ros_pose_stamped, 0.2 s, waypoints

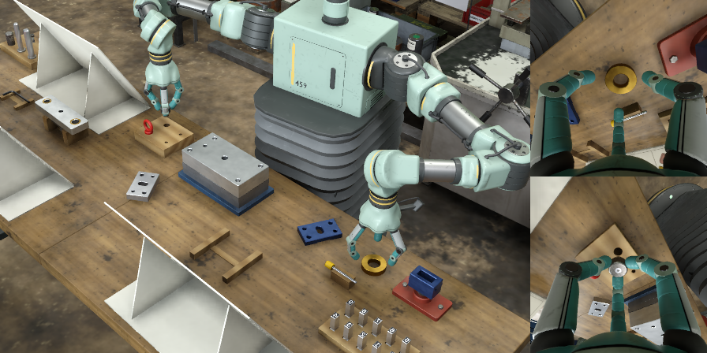R 269 -382 90, 1 0 -100, -24 97 0, 23, tips 0 -20 146, 17 10 145, -17 9 146. L 394 351 52, 0 0 -100, 15 99 0, 76, tips 0 46 146, 40 -23 147, -40 -23 147. Camera 1532 830 1243, -64 -44 -63, -57 82 1
right_pose: {position: {x: 0.2693, y: -0.3824, z: 0.0903}, orientation: {x: -0.119, y: 0.993, z: 0.001, w: 0.003}}
right_gripper: {position: 0.0233}
right_thumb: {thumb_x: 0.0000, thumb_y: -0.0204, thumb_z: 0.1464}
right_index: {index_x: 0.0169, index_y: 0.0097, index_z: 0.1451}
right_middle: {middle_x: -0.0172, middle_y: 0.0085, middle_z: 0.1458}
left_pose: {position: {x: 0.3943, y: 0.3508, z: 0.0515}, orientation: {x: 0.077, y: 0.997, z: 0.000, w: 0.000}}
left_gripper: {position: 0.0758}
left_thumb: {thumb_x: 0.0000, thumb_y: 0.0457, thumb_z: 0.1465}
left_index: {index_x: 0.0400, index_y: -0.0228, index_z: 0.1469}
left_middle: {middle_x: -0.0399, middle_y: -0.0229, middle_z: 0.1468}

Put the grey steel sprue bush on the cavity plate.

right_pose: {position: {x: 0.2694, y: -0.3824, z: 0.0921}, orientation: {x: -0.119, y: 0.993, z: 0.001, w: 0.003}}
right_gripper: {position: 0.0088}
right_thumb: {thumb_x: 0.0000, thumb_y: -0.0139, thumb_z: 0.1439}
right_index: {index_x: 0.0119, index_y: 0.0061, index_z: 0.1432}
right_middle: {middle_x: -0.0108, middle_y: 0.0031, middle_z: 0.1426}
left_pose: {position: {x: 0.3942, y: 0.3509, z: 0.0515}, orientation: {x: 0.077, y: 0.997, z: 0.000, w: 0.000}}
left_gripper: {position: 0.0760}
left_thumb: {thumb_x: 0.0000, thumb_y: 0.0459, thumb_z: 0.1465}
left_index: {index_x: 0.0402, index_y: -0.0231, index_z: 0.1470}
left_middle: {middle_x: -0.0404, middle_y: -0.0228, middle_z: 0.1468}
